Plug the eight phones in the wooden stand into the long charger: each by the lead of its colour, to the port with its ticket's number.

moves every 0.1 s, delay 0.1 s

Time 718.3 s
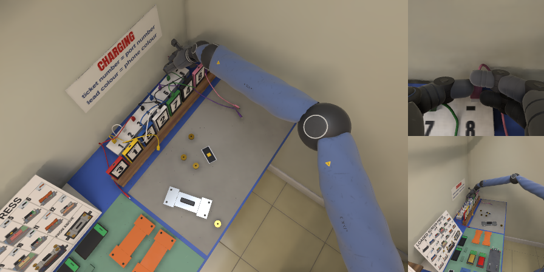C569 R466750434449576539561500579001t500485658i515502658m485516662e574650311

hold
hold
R502500495502499499500
R502502492503499497500
R502502492503499497500
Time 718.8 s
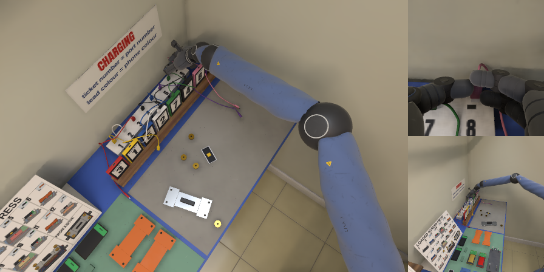C569 R466751433450577540560498580001t500486658i515502658m485516662e574648311

R502502493502499497500
R502501495
hold
R502500498
hold
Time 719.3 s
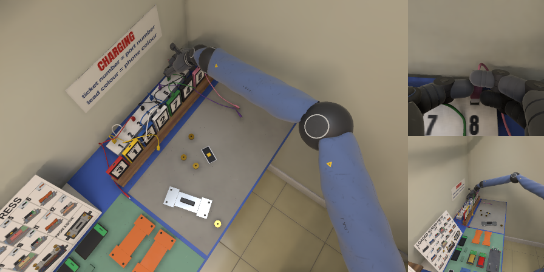C569 R466752431452577541560495580001t500486658i515502658m485516662e574647311

hold
R502501497t500504498
R502502497
R502502497501499500500
R502503497500498500500t500503499i500500501
R503503497499498501500
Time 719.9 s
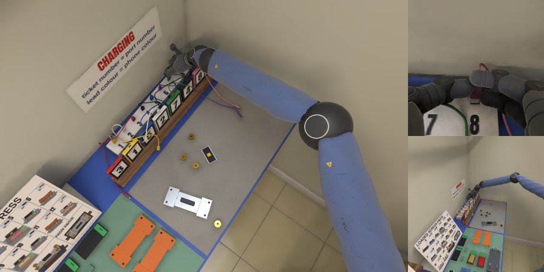C569 R466752431451577540559495580001t500485658i515502658m485516662e574648311

R503504498499498501500
R503503498499498501500
R503502497499498500500t500504498
hold
hold
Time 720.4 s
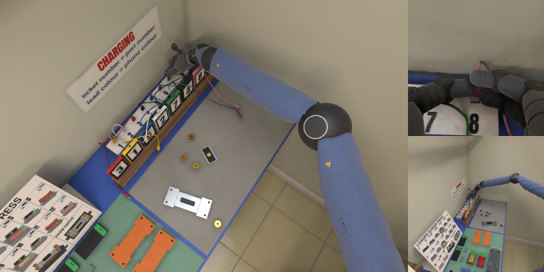C569 R467753431450578536557499582001t500485659i515502659m485516661e574649311

R502501498
hold
hold
hold
R502499498502500501500
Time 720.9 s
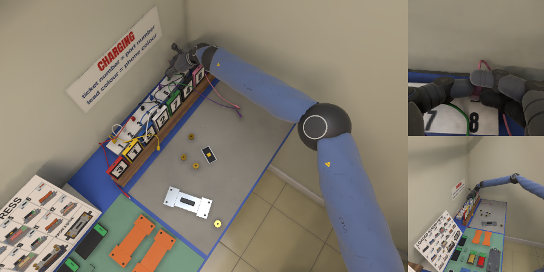C569 R467753431450579536557499582001t500485659i515502659m485516661e574649311

R502497498t500505497i500499499m500493497
R502497498502499502500
R503498497502499502500
hold
R502499498
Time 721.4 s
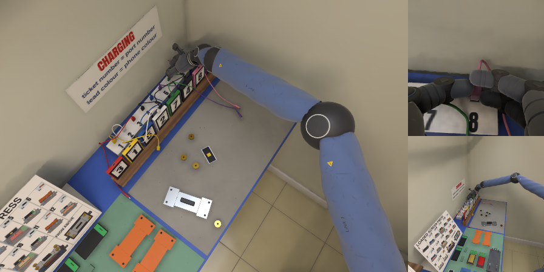C569 R467753431448577537557499582001t500485659i515501658m485516662e576647311

R502501498
hold
hold
R501500498
hold
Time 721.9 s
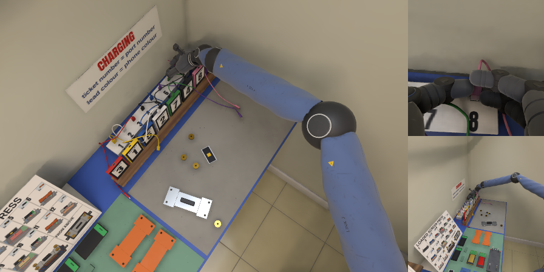C569 R467753431447577537557499582001t500486659i515501658m485516662e576648311

hold
R502500498
R503501498
R503501497499499501500
R504500497497498501500t500504498m500494497
R504500498496497501500
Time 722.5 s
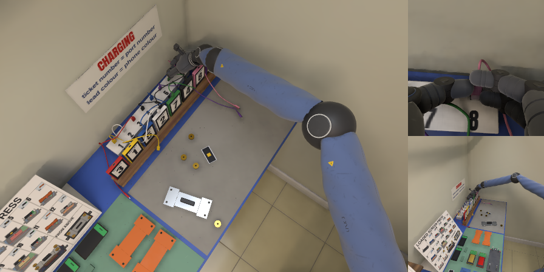C569 R468753430446577534556502583001t500486659i515501658m485516662e576648312

R504499498495497502500
R505498498495498502500
R505497498496498501500
hold
hold
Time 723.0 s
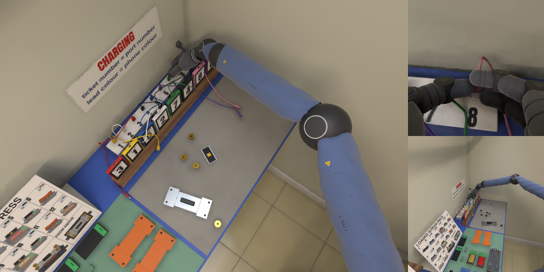C569 R469754430444579527553509584001t500485659i515501658m485516662e576652312

R502497497
hold
hold
R501496498m500493497
R501494498
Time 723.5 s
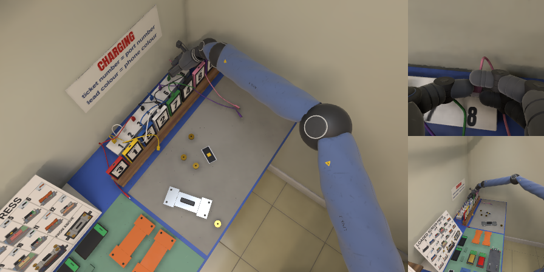C569 R469753430444579527553509584001t500486659i515501658m485516662e576652312

R501490498t500505498
R501485499500501500500
R501478499501502499500
R502471499502502498500
R505464498502503498500
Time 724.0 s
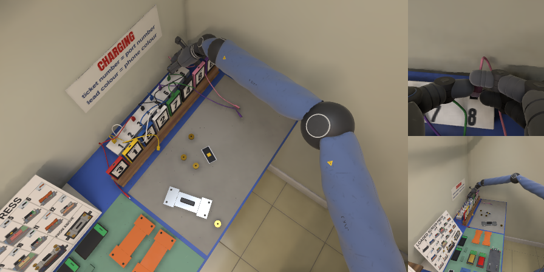C569 R469745431446579529555508583000t500486659i515501658m485516662e576646311

R508459496502503497500
R511453493501502496500e502475493
R514450491501501495500
R518449489501501496500
R522449486500500496500
